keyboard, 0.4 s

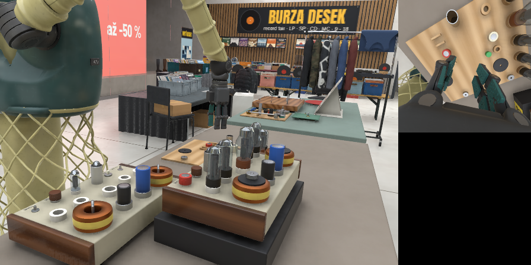R 85 277 1245, -1 100 0, 40 0 -92, 48. Base. Camera 409, 1 25 97, 100 -4 0

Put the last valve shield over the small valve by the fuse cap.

> d44 f16 w64 q5 x5
